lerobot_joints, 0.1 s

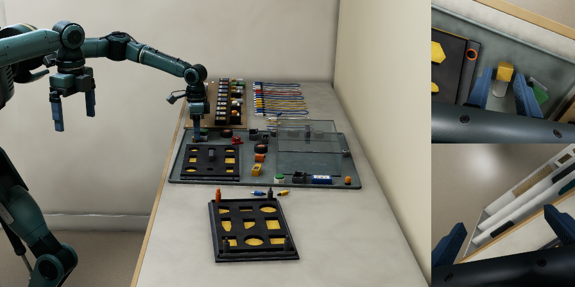R joints 111 22 -92 87 -71 97 -114, 465 -64 269, 0 0 -100, 0 100 0, 110. L joints 82 66 -95 67 92 -77 31, 485 523 33, 1 0 -100, -51 86 0, 31. Torso joints 355. Base. Camera 1416 -1189 772, -42 83 -37, 89 45 0
{"right_j1.pos": 111.1, "right_j2.pos": 22.1, "right_j3.pos": -92.3, "right_j4.pos": 86.9, "right_j5.pos": -70.7, "right_j6.pos": 96.7, "right_j7.pos": -114.4, "right_grip.pos": 100, "left_j1.pos": 81.7, "left_j2.pos": 66.4, "left_j3.pos": -95.1, "left_j4.pos": 67.0, "left_j5.pos": 91.6, "left_j6.pos": -76.7, "left_j7.pos": 31.0, "left_grip.pos": 29, "t1.pos": 354.7, "forward.pos": 0.0, "left.pos": 0.0, "turn_left.pos": 0.0}

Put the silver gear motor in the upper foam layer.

{"right_j1.pos": 111.1, "right_j2.pos": 22.1, "right_j3.pos": -92.3, "right_j4.pos": 86.9, "right_j5.pos": -70.7, "right_j6.pos": 96.7, "right_j7.pos": -114.4, "right_grip.pos": 100, "left_j1.pos": 81.0, "left_j2.pos": 66.2, "left_j3.pos": -95.1, "left_j4.pos": 66.7, "left_j5.pos": 91.7, "left_j6.pos": -76.0, "left_j7.pos": 30.9, "left_grip.pos": 29, "t1.pos": 354.8, "forward.pos": 0.0, "left.pos": 0.0, "turn_left.pos": 0.0}
